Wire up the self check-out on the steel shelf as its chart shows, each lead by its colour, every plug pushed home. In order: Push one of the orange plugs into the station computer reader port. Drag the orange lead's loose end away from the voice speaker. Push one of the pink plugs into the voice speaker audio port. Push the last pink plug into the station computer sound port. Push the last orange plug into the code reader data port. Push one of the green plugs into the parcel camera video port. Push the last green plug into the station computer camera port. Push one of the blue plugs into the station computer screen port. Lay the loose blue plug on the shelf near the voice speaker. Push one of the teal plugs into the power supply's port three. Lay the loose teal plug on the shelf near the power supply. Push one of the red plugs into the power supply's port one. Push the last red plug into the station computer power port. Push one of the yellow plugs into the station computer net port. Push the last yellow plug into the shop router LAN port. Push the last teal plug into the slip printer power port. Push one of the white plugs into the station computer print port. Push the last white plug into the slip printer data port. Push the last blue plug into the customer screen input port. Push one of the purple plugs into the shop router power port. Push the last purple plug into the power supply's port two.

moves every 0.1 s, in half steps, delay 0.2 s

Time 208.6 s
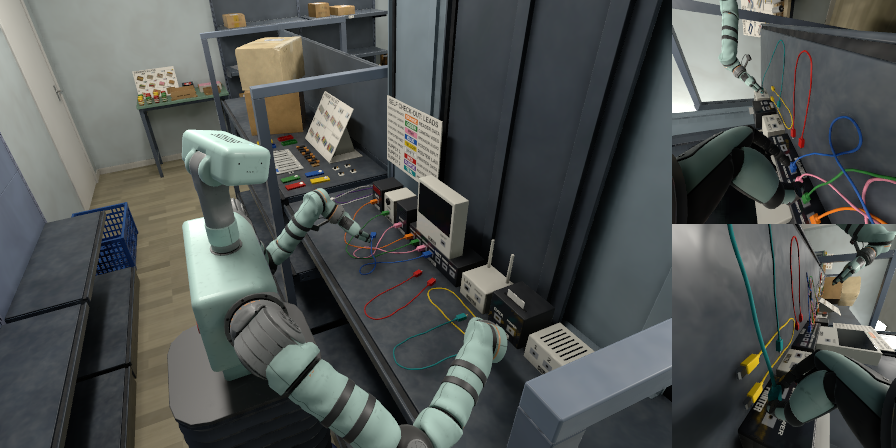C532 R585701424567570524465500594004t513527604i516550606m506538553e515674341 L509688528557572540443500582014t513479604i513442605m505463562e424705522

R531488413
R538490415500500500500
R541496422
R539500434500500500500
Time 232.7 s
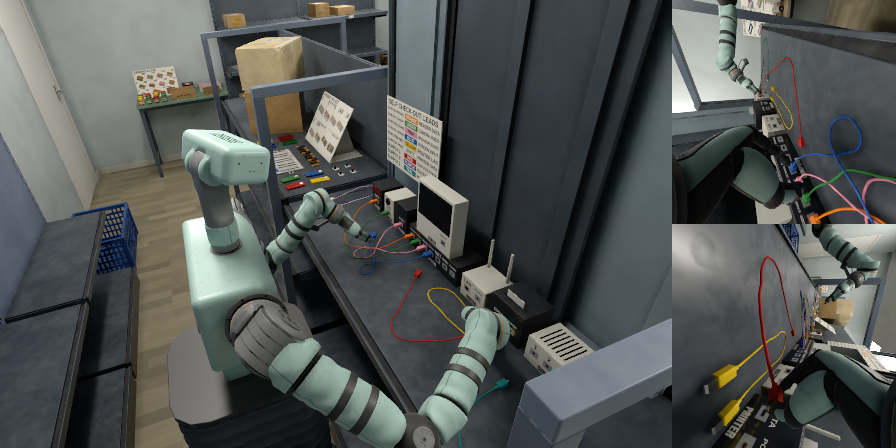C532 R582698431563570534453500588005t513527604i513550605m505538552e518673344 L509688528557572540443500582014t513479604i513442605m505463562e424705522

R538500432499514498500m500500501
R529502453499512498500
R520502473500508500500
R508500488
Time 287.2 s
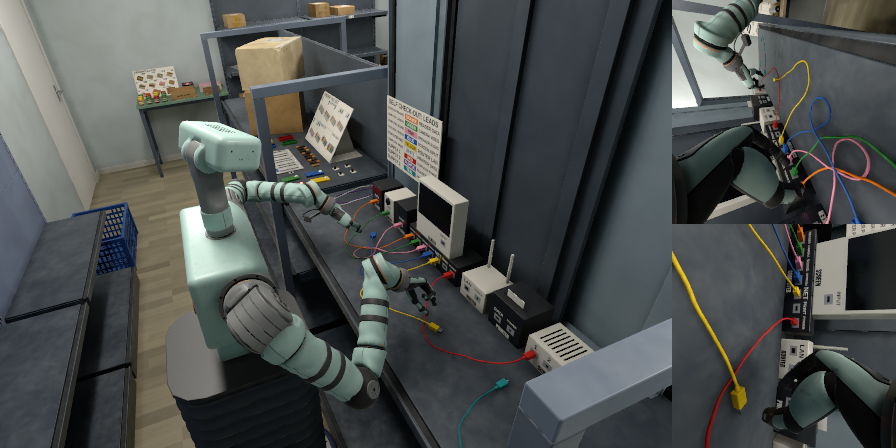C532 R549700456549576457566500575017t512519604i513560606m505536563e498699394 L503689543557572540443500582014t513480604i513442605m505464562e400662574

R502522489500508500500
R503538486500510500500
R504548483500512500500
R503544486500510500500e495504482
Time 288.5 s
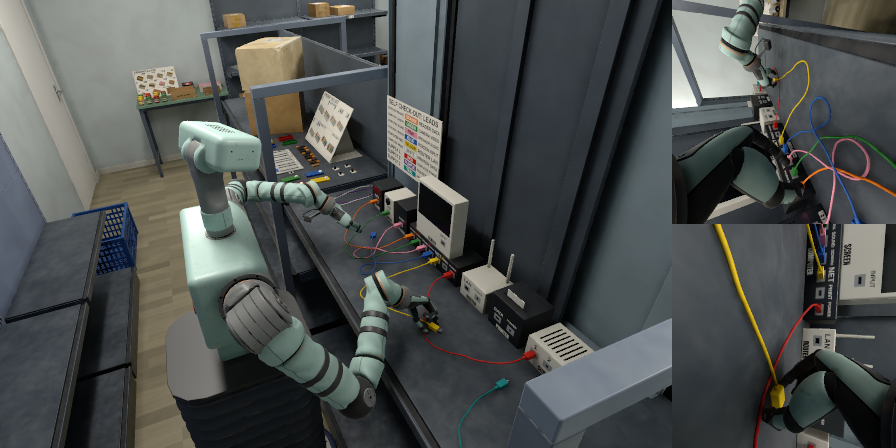C532 R550715452544576452573501568017t513519604i513560606m505536563e495701389 L502689543557572540443500582014t513480604i513442605m505464562e400662574

Rt500505500i500494500
Rt500504500i500494500
Rt500504500i500494500
Rt500504500i501493500
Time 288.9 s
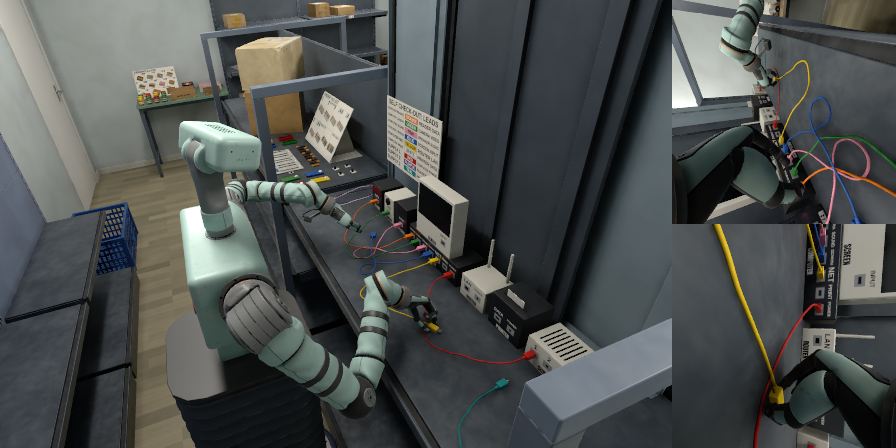C532 R550715452544576452573500568006t513525605i513552606m505536563e495701389 L503689543557572540443500582014t513480604i513442605m505464562e400662574

Rt500503499i501495499
Rt501509497i502490496m500500498
Rt502515494i503485493m500500497
Rt502517494i503484493
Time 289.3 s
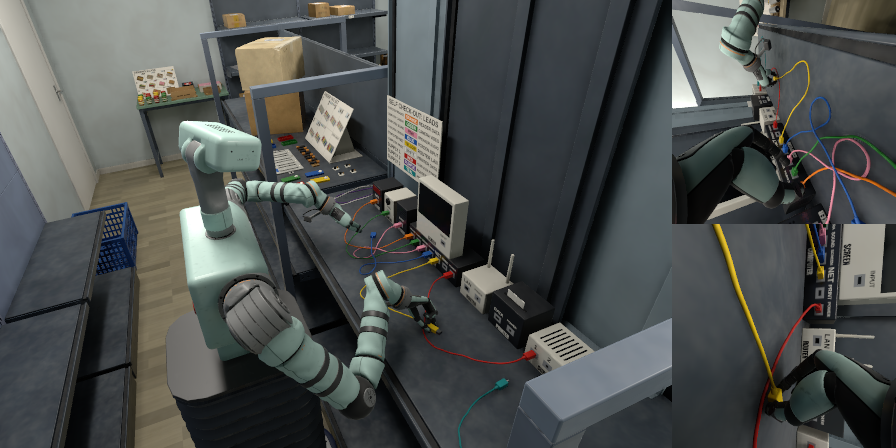C532 R550715452544576452573500568005t513526605i513550606m505536562e495701389 L502689543557572540443500582014t513480604i513442605m505464562e400662574

Rm500500497
Rm500500497
hold
Rt502516495m500500497
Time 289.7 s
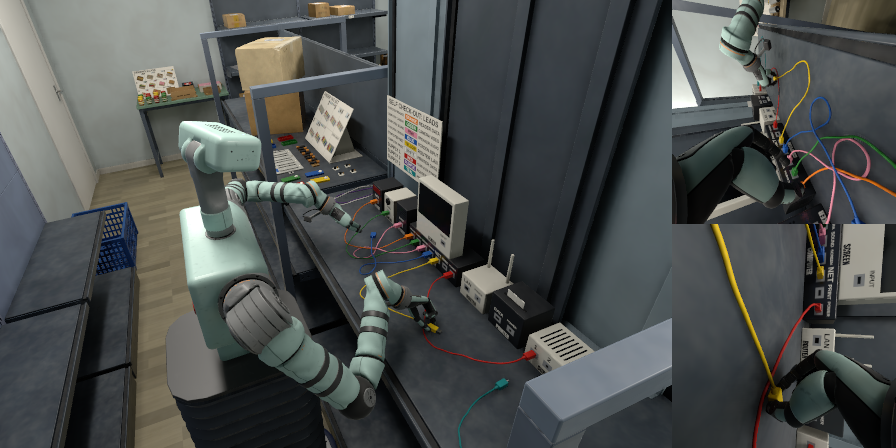C532 R550714452544576452573500568004t513527604i515550605m505537558e495701389 L502689543557572540443500582014t513480604i513442605m505464562e400662574

hold
hold
Rm500500498
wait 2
R497492499500498500500t503516495m500501498
R498484501500496500500
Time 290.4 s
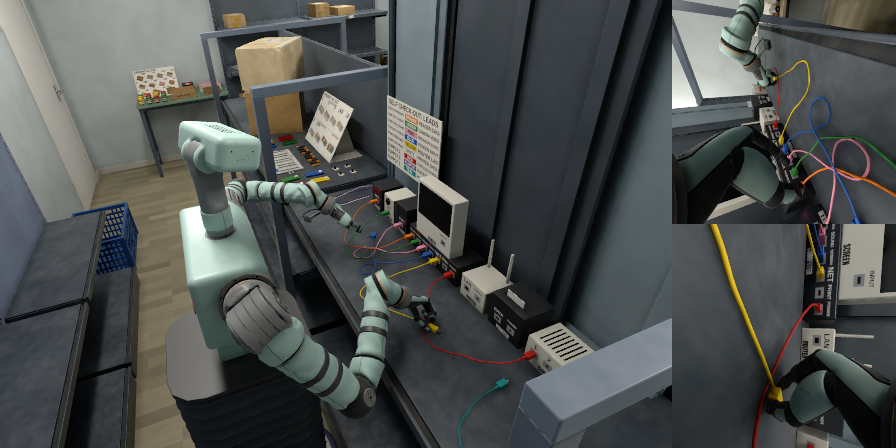C532 R550714452544576452573500568004t513527604i515550605m505537554e495701389 L502689543557572540443500582014t513480604i513442605m505464562e400662574

R501472502500490500500
R502464506500482500500
R505462509500474500500
R507462512500468500500
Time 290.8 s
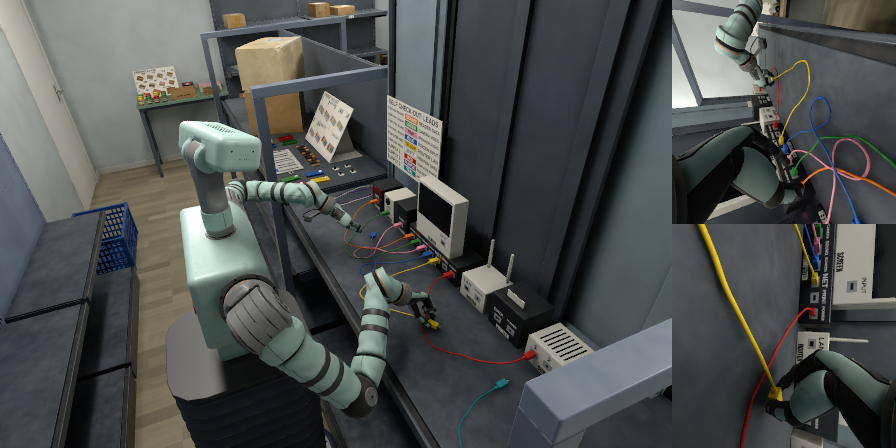C532 R551710454548576456568501574004t513527604i515550605m505538553e497699389 L503689543557572540443500582014t513480604i513442605m505464562e400662574

R509468514500464500500t503517494e535466469
R511472517502464499500e537462469
R513476518503464501500
R517480521501464502500
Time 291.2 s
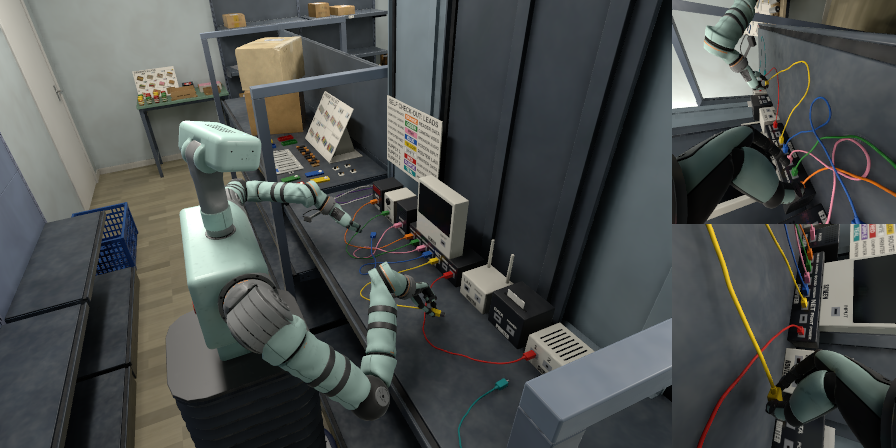C532 R553703458558576469547500588004t513527604i515550605m505538553e504692383 L503689543557572540443500582014t513480604i513442605m505464562e400662574

R517482523500464500500
R517484523500464500500
R517488523501464502500t504517494
R518492525503464501500
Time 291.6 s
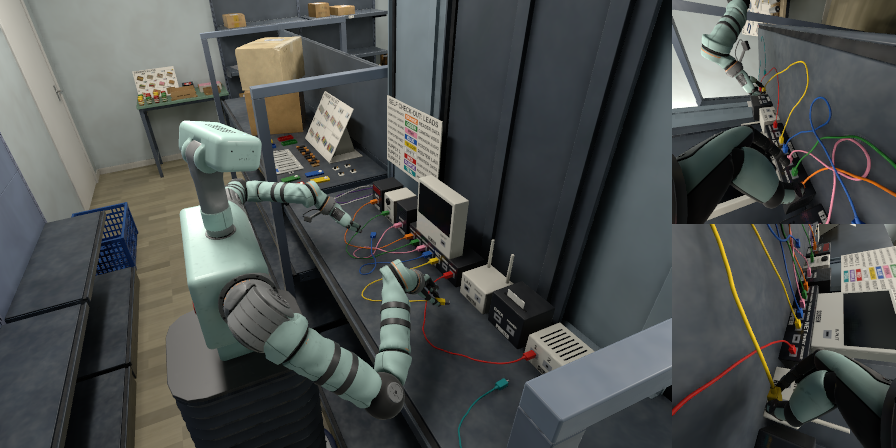C532 R557699464564576485521501598004t513527604i515550605m505538553e511685379 L503689543557572540443500582014t513480604i513442605m505464562e400662574

R520494524502464499500
R520496520500464500500
R522498517501464502500
R523500517503464501500
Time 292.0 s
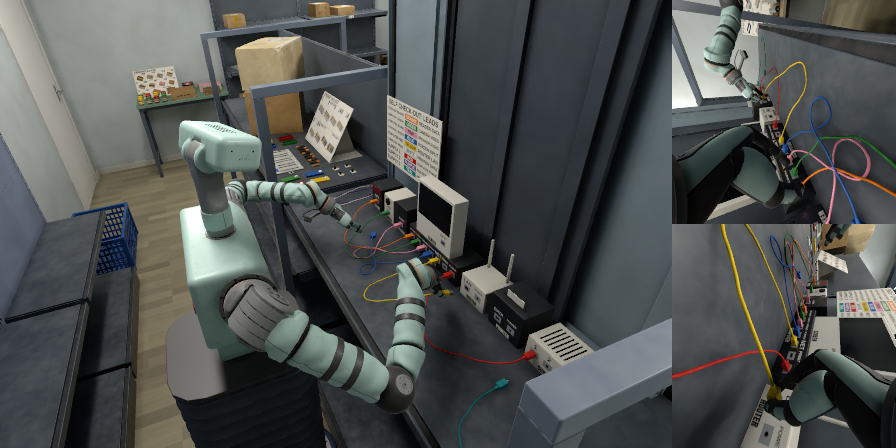C532 R562699470565576503494501600004t515527604i515550605m505538553e515678378 L503689543557572540443500582014t513480604i513442605m505464562e400662574

R520502514502468499500
R519500510502472499500
R515500507500480500500
R510500505500488500500
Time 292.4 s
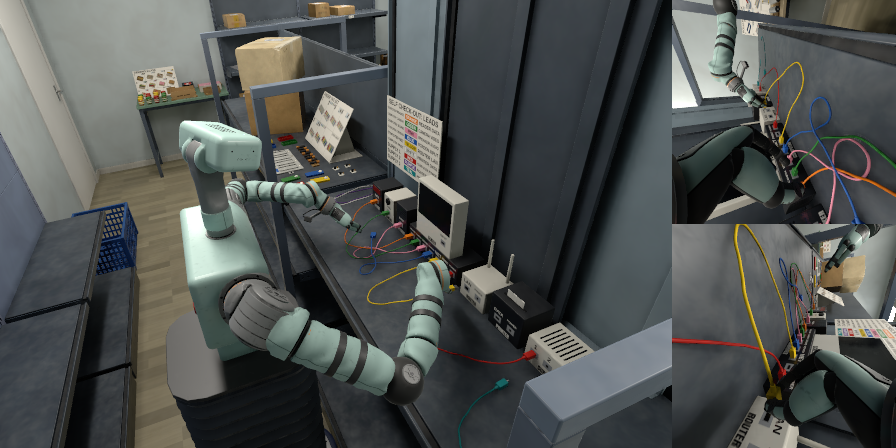C532 R567699474562576520468500595004t516527604i515550605m505538553e519672379 L503689543557572540443500582014t513480604i513442605m505464562e400662574

hold
hold
hold
hold
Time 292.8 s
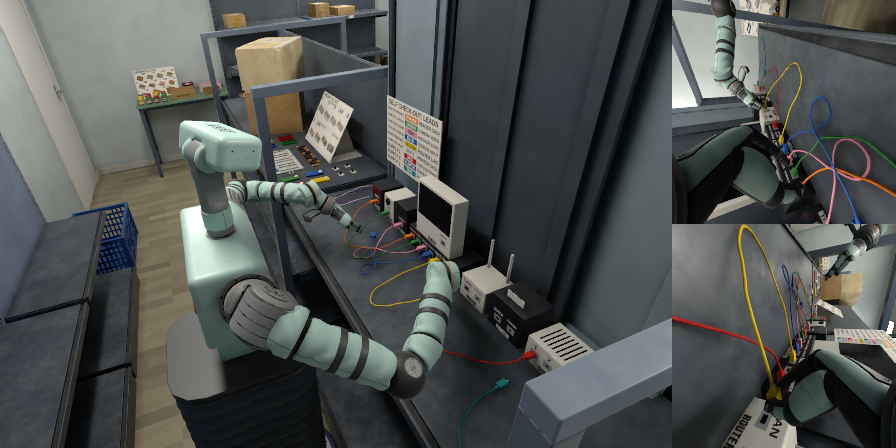C532 R568700475561576523465500594004t516527604i515550605m505538553e520671380 L503689543557572540443500582014t513480604i513442605m505464562e400662574

R504510500500496500500
R510520503501494502500
R513524506503494501500
R515524507503494501500
R515514505
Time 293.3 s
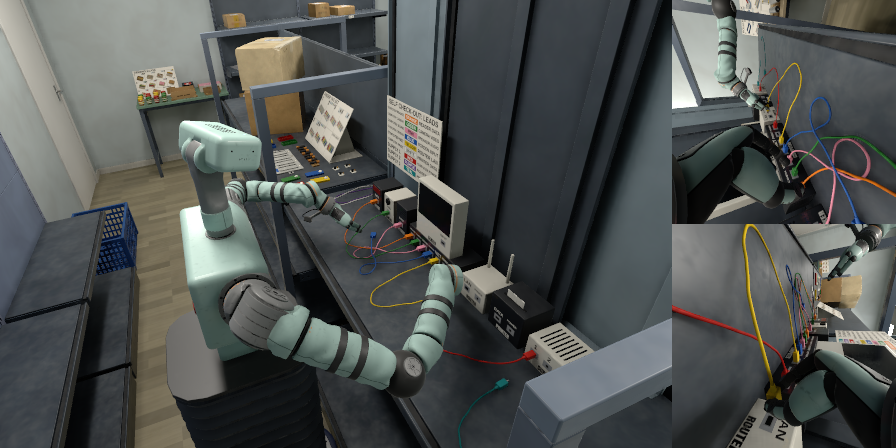C532 R571704476559576525462499592004t516527604i515550605m505538553e519673382 L503689543557572540443500582014t513480604i513442605m505464562e400662574

R512502504500498500500
hold
hold
hold
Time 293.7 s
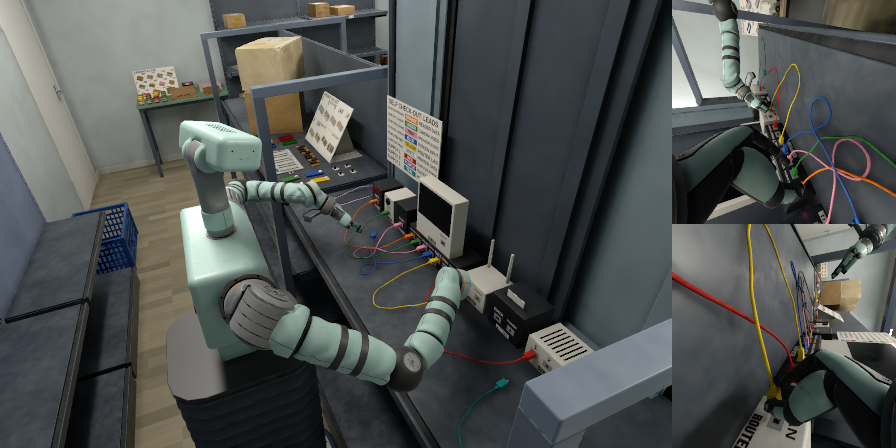C532 R573706478558577527460499591004t516527604i515550605m505538553e519673385 L503689543557572540443500582014t513480604i513442605m505464562e400661574

R504496499
R506496500
R509498501
R510498503
R510498503
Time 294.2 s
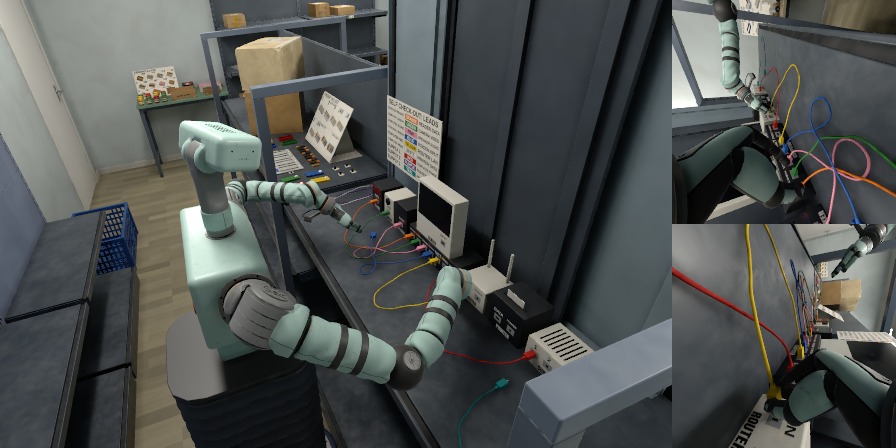C532 R575706478558577527460499591004t516527604i515550605m505538553e520672387 L503689543557572540443500582014t513480604i513442605m505464562e400662574

R509496501
Rt500516494
hold
hold
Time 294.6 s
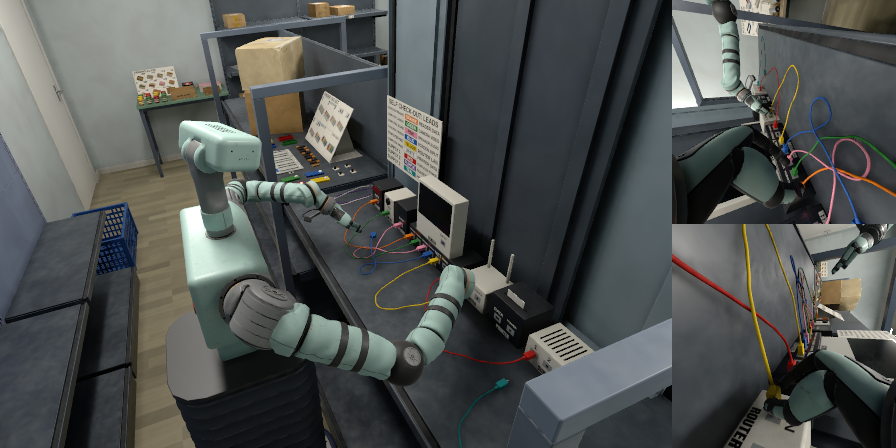C532 R577706479558577527460499591004t517527604i515550605m505538553e520672388 L502689543557572540443500582014t513480604i513442605m505464562e400662574

R509498501t500523491i502478490
R514498503t501526489i503475488
R519498504500498500500
R525498503
